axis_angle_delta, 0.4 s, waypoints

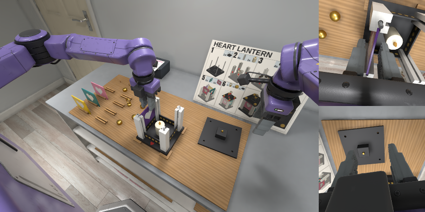R 567 -346 191, 0 0 -100, -98 -19 0, 55. L 481 14 154, 0 0 -100, 3 -100 0, 24. Base. Camera 173 -265 580, 55 41 -73, 55 -83 -5

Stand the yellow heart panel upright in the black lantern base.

right position: 0.0 0.0 0.0
left position: -2.3 8.8 1.8; rotation: 0.00 -0.01 1.00 21.9
base: 0.0 0.0 0.0
